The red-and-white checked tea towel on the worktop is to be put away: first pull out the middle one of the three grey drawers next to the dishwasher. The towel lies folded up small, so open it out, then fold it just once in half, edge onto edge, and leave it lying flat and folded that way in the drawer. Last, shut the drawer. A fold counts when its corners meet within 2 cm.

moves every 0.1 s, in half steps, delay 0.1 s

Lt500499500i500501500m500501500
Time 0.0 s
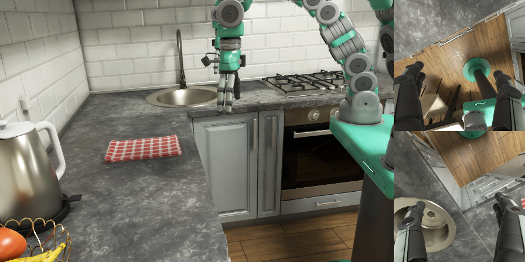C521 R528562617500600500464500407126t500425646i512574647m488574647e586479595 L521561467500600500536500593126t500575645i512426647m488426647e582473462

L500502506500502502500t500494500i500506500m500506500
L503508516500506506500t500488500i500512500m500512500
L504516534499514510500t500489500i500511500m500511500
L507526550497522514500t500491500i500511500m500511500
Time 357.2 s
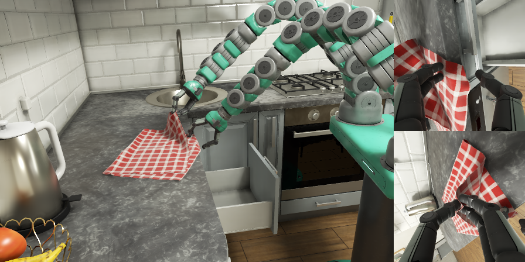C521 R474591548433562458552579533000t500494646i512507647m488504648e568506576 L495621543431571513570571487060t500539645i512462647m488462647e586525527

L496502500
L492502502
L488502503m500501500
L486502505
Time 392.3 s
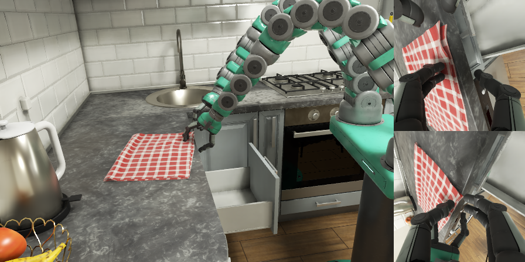C521 R497608555442573465561568542016t500482646i512516646m488516646e575507580 L491619531442579521574562473055t500537645i512464647m488464647e568514504

R511490525517468519500
R503490526519464525500 Li500501499
R502490528520462527500
R501492526520460527500
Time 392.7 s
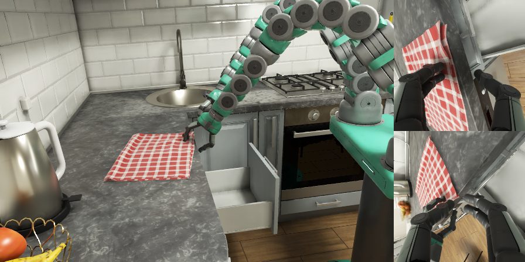C521 R500606560439569460538569561016t500482646i512516646m488516646e580508592 L491619531442579521574562473055t500537645i512464647m488464647e568514504

R501492526519460525500
R501492526520462527500
R501494524520462527500
R501496524522464527500
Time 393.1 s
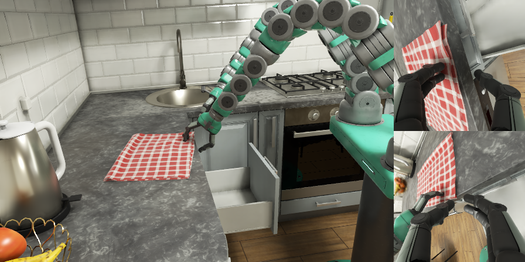C521 R500604566439563452504563578017t500482646i512516646m488516646e582511603 L491619531442579521574562473055t500537645i512465646m488464647e568514504

R499498522522466529500
R497498518520466531500
R497500518520466533500
R495500520520468533500 Li500500501
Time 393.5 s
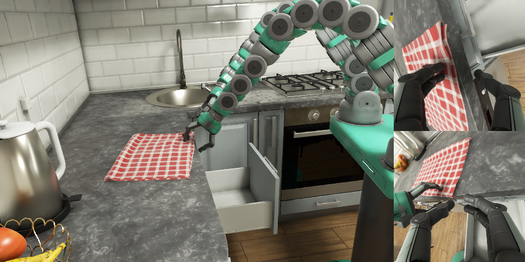C521 R499603570439558445470547583017t500482646i512516646m488516646e584515612 L491619531442579521574562473055t500537645i512465646m488464647e568514504

R495498520520468533500
R495498518520468533500
R495498518520468533500
R495500518520468533500
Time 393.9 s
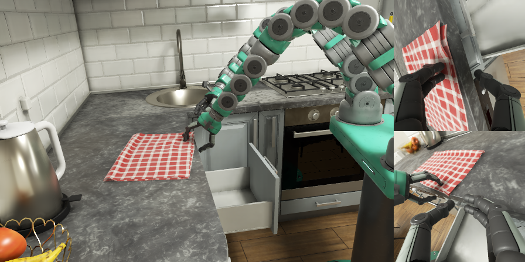C521 R498603574440551439442524578017t500482646i512516646m488516646e585522619 L491619531442579521574562473055t500537645i512464647m488464647e568514504

R495498518518472529500 Li500501500
R497500514513480521500
R498500506509486516500
R500500502504492508500
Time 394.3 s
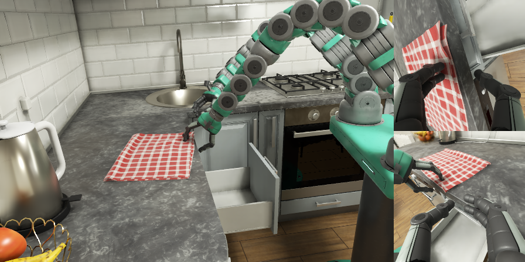C521 R498603577442547434426503567017t500482646i512516646m488516646e584526624 L491619531442579521574562473055t500537645i512464647m488464647e568514504

hold
Li500501499
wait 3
L502500500
L506502500
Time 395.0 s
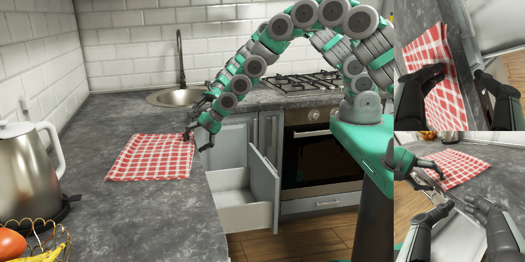C521 R498603577443547433424500565017t500482646i512516646m488516646e584526624 L491619531442579521574562473055t500537645i512465646m488464647e568514504

L510502499
L514502501
L516500501i500501501m500501500
L516500499m500502500
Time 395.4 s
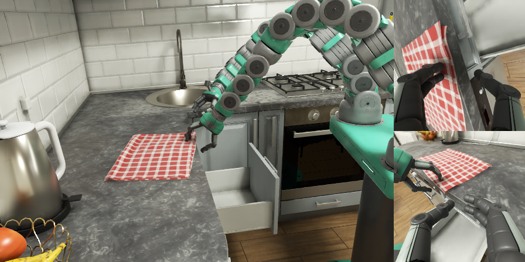C521 R498603578443547433424500565017t500482646i512516646m488516646e584526624 L493620531442579521574562473057t500537645i512463646m488463647e569514504

L510500499
L506500500i500504500m500503500
hold
Lm500504499
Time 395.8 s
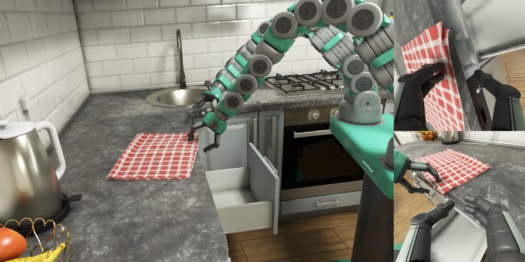C521 R498603578442547433424500565017t500482646i512516646m488516646e584526624 L496620531442579521574562473057t500537645i512463647m488463647e571513504

Li500504499
Li500505499
Lm500503500
Li500504500m500503500
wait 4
Le494500492
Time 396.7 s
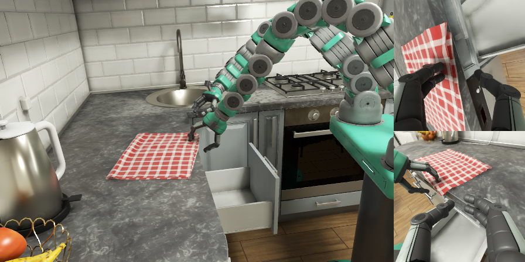C521 R498603578442547433424500565017t500482646i512516646m488516646e584526624 L496620531442579521574562473055t500537645i512464647m488464646e571513504

hold
R498500502t500497500i500503500m500503500 L500500502
R496500504t500492500i500509500m500509500 L500498500500500500500
R497500510500498502500t500489500i500512500m500512500 L500494500500498502500
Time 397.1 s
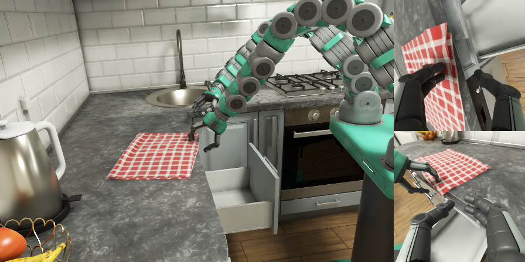C521 R498603578442547433424500565018t500482646i512516646m488516646e584526624 L496619531442579521574562474055t500537645i512465647m488465646e570513503

R493502518m500509500 L498490500502494506500m500502500
R491504525500498500500 L496488502502488508500i500501500m500499500e513500513
R490506527498496500500 L492490502503482512500i500498500e522506535
R490506527 L490492505503476514500i500497500m500498500e536518560
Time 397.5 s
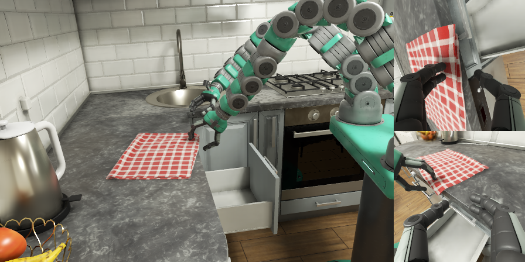C521 R496603581443547432424500564039t500471646i512527646m488527647e582527625 L495617531438576519573565478053t500537645i512467647m488467646e572512504

R490506527498498502500 L486494505501472516500e547528577
R493502520 L486494507501470516500e549536579
R497500510 L489492513503470518500e542534570
R498500504500500500500 L491488517503472518500
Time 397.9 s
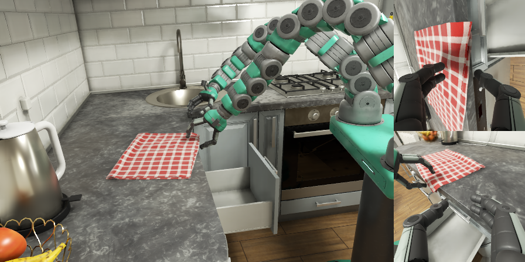C521 R494604587444545431422500563040t500471646i512528646m488528647e580530627 L492616532428569507569572492055t500537645i512465646m488465646e580517519

L493486518501474516500
L495490520499476514500
L495494522499482510500
L497496522498486506500
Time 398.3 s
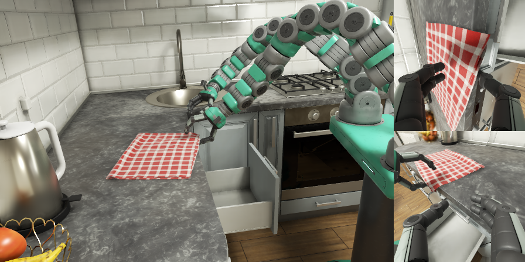C521 R494604587444545430422500563040t500471646i512528646m488528647e579530628 L490613536420560492559580506055t500537645i512465646m488465646e581521528

L497496524500490504500
L498496526500492502500
L496496526500492502500
L498498526500494502500
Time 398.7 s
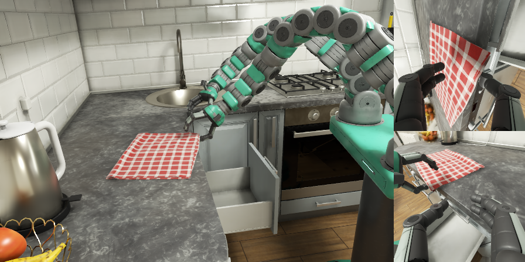C521 R494604587444545431422500563040t500471646i512528646m488528647e579530628 L490612540420558486557581510055t500537645i512465646m488465646e580522531

L499500524500494502500
L499498522500494502500
L497496516
L499496512500498500500
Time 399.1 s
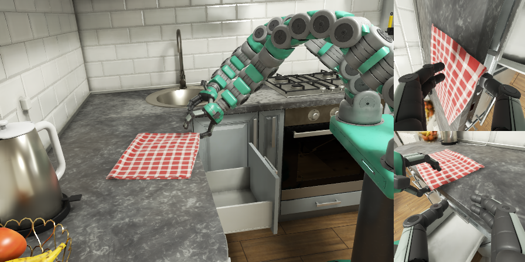C521 R494604587444545431422500563040t500471646i512528646m488528647e579530628 L489612546420558482556582513055t500537645i512465646m488465646e579524535

L498498506
hold
hold
L502504502t500498500i500502500m500502500
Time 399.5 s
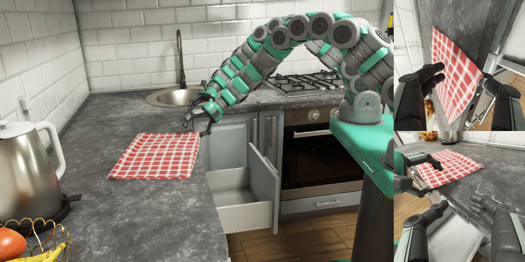C521 R494604587444545431422500563040t500471646i512528646m488528647e579530628 L489611547420558481556582513055t500537645i512465646m488465646e579524535

L504506504t500495500i500505500m500505500
L504504504
L504504502500500498500t500495500i500505500m500505500
L504504502t500495500i500505500m500505500
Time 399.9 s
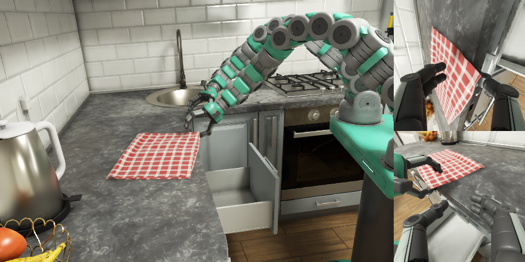C521 R494604587444545431422500563040t500471646i512528646m488528647e579530628 L490612547420558482556582513046t500532645i512469647m488469646e579524536

L502504502t500495500i500505500
L502502502t500495500i500505500m500504500
L502502504500500498500t500495500i500505500m500504500
L502504504t500495500i500505500m500504500
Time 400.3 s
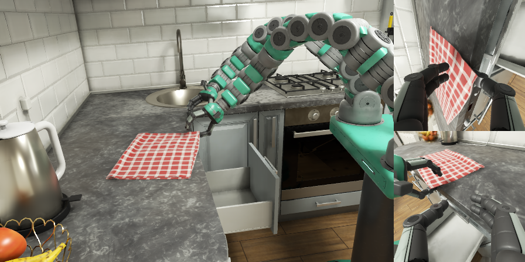C521 R494604587444545431422500563040t500471646i512528646m488528647e579530628 L490613548421558482557581513037t500527645i512474647m488473646e579525536

L502504502t500495500i500505500m500504500
L504504502502500498500t500495500i500505500m500504500
L504504502t500495500i500505500m500504500
L504504502500500498500t500495500i500505500m500504500
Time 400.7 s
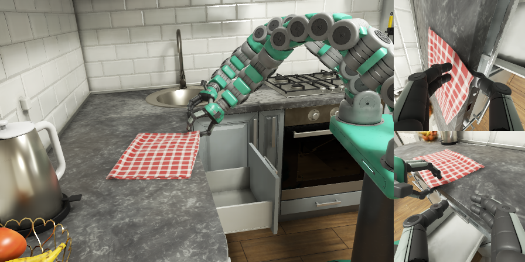C521 R494604587444545431422500563040t500471646i512528646m488528647e579530628 L491614548422559482558580514025t500521645i512480647m488478646e579525536

L504504504t500496500i500505500m500504500
Lt500496500i500505500m500504500
L502502502500500498500t500496500i500505500m500504500
L504504502t500496500i500505500m500504500
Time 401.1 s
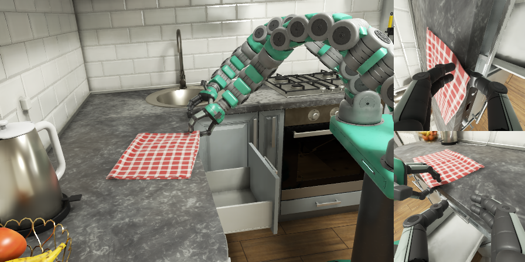C521 R494604587444545431422500563040t500471646i512528646m488528647e579530628 L491614549422560482559580514014t500516645i512485647m488483646e579525536

Lt500496500i500505500m500504500
L502502500t500496500i500505500m500504500
L502502500502500498500t500496500i500505500m500504500
Lt500495500i500505500m500504500
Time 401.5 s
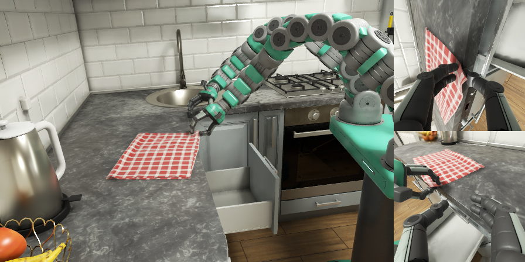C521 R494604587444545431422500563040t500471646i512528646m488528647e579530628 L492615549423561482559579514003t500510645i512492647m488488646e579525536

Lt500495500i500505500m500504500
Lt500495500i500506499m500505500
Lt500499499i500507499m500506500
Lm500507500
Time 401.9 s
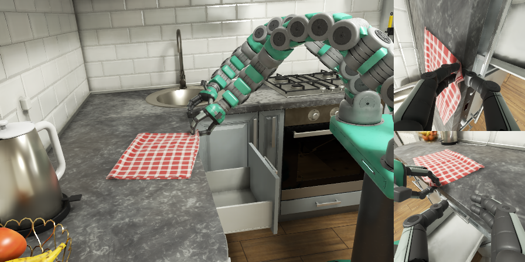C521 R494604587444545431422500563040t500471646i512528646m488528647e579530628 L492615549423562482560579514000t500509647i512494648m488490648e579525536

Li500503499m500508499
Lm500509499
Lt500494497i500507497m500506497
Lt500489496i500510496m500508496
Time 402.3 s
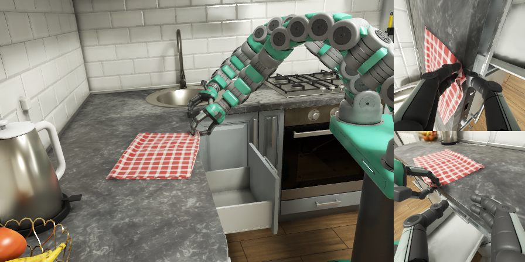C521 R494604587444545431422500563040t500471646i512528646m488528647e579530628 L492615549423562482560579514000t500511646i512495648m488493649e579525536

Lt500486494i500513494m500511494
Lt500486494
L500500500t500489496i500510496m500509496
L500498500500498500500t500492497i500508497m500507497
L502492500500496498500
L500484500500496496500
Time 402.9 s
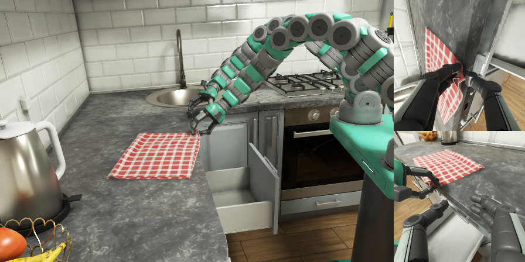C521 R494604587444545431422500563040t500471646i512528646m488528647e579530628 L492615549423562482560579515000t500509646i512496648m488493648e579525536

L500478500502494496500t500491496i500509496
L500474502502492496500m500508497
L500472500502492496500t500490495i500510495m500508496
L502472502502492496500t500489495i500511495m500509496
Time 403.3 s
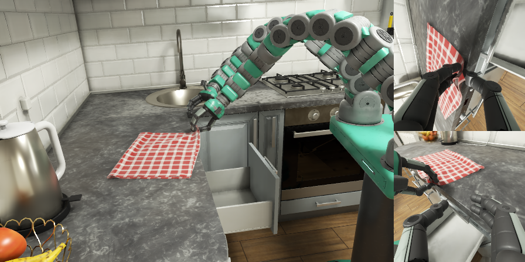C521 R494604587444545431422500563040t500471646i512528646m488528647e579530628 L493610549427565479562576518000t500509646i512496648m488494648e578521535

L502476502500492496500t500488495
L502484502500494496500t500487494i500512494m500510495
L502490498
L500494500500498500500
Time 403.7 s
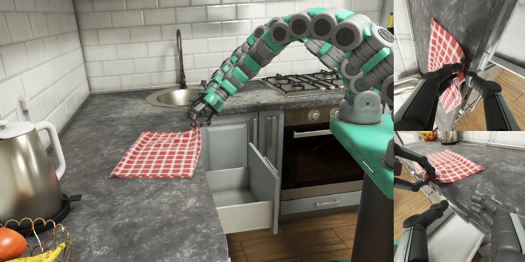C521 R494604587444545431422500563040t500471646i512528646m488528647e579530628 L493606549430567476563574522000t500509646i512496648m488494647e578518534

hold
hold
hold
L496486498
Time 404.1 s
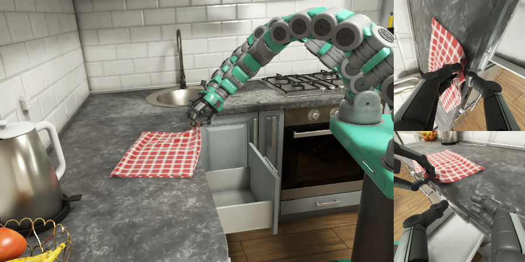C521 R494604587444545431422500563040t500471646i512528646m488528647e579530628 L493605549430567475563574522000t500509646i512496648m488494647e578518534

L490468495500502502500
R502500496 L483446491498506504500
R505500488500502500500 L477430489498508506500
R509502477500506500500 L475416487498508506500
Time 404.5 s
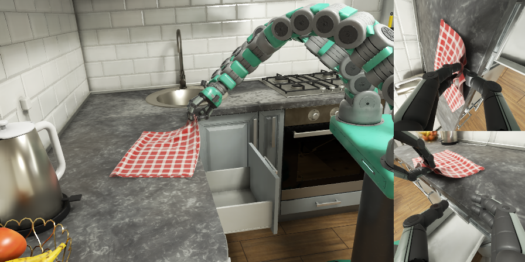C521 R494604587444545431422500563040t500471646i512528646m488528647e580530628 L491597548428565477562576520000t500509646i512496648m488494647e579514531

R510502469500508500500 L473410486498510508500
R510502467502510498500 L475410487498510508500
R512502467502510498500e517486485 L477414487498508506500
R514502465502510498500 L477416489498508504500
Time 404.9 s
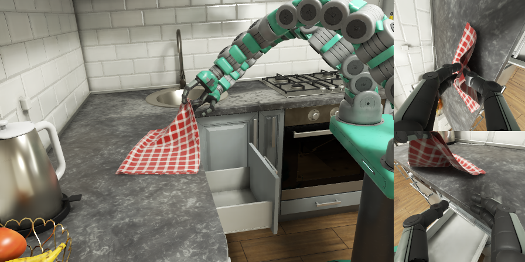C521 R496604580440546435426500568040t500471646i512528646m488528647e583529626 L485578545423561481559579515000t500509646i512496648m488494647e580504523

R512502465500510500500 L479418489498508506500
R512502463500510500500 L483422491498508506500
R512502469502510498500 L486428493498506504500
R509502477502506498500 L488446495500504504500
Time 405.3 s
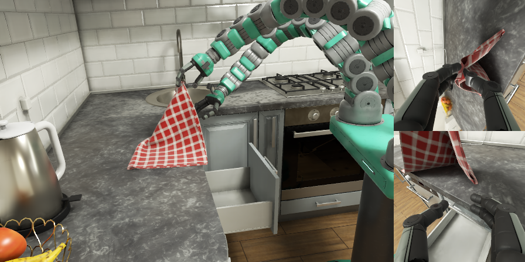C521 R499605573435546440432500573040t500471646i512528646m488528647e588529623 L481560543420559485558581511000t500509646i512496648m488494647e581496516

R505502484500504500500 L492466496500504504500
R502500492500502500500 L496484498
L498494500
hold
